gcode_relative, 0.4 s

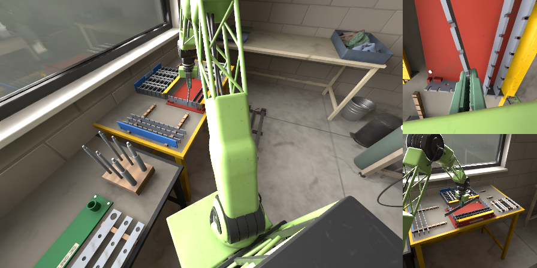R 811 -165 85, 0 0 -100, -47 -88 0, 5. Base. Camera 9 159 627, 58 -30 -76, -46 -89 0

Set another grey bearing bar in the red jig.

G91 G1 X29.1 Y-55.2 Z-1.6 A0.2 B-0.1 C-15.3 S0.0
